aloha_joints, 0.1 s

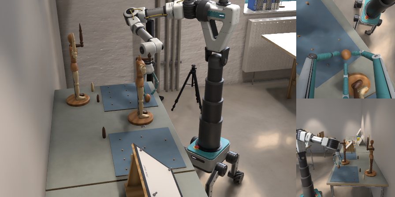R joints 74 63 -102 130 66 -75 1, 421 -246 64, 0 0 -100, 34 94 0, 45, tips 0 -30 199, 25 15 199, -24 14 199. Torso joints 490. Base. Camera 1920 975 1050, -69 -56 -47, -63 78 0
[1.286, 1.095, -1.776, 2.261, 1.156, -1.315, 0.010, 0.26, 0.000, -0.030, 0.199, 0.025, 0.015, 0.199, -0.024, 0.014, 0.199, 0.490, 0.000, 0.000, 0.000]

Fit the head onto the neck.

[1.253, 1.081, -1.789, 2.236, 1.117, -1.289, 0.014, 0.28, 0.000, -0.031, 0.199, 0.027, 0.016, 0.199, -0.026, 0.016, 0.200, 0.490, 0.000, 0.000, 0.000]
